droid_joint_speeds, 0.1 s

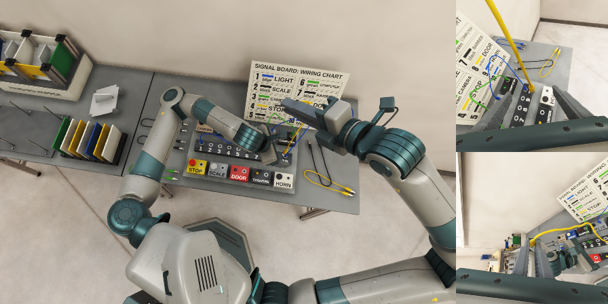R joints 122 43 -70 109 -62 59 -89, 507 -21 607, 31 81 -50, -1 -53 -85, 12. L joints 83 20 -66 124 -112 91 -128, 544 -61 252, 39 -41 -82, -72 -69 0, 100. Torso joints 713. Base. Camera 150 -53 1157, 30 17 -94, 50 -87 0

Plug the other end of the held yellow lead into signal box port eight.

[0.00, 0.00, 0.00, 0.00, 0.00, 0.00, 0.00, 1.00, -0.01, 0.00, -0.01, -0.04, -0.01, -0.02, -0.03, 0.22, 0.000, 0.000, 0.000, 0.00]
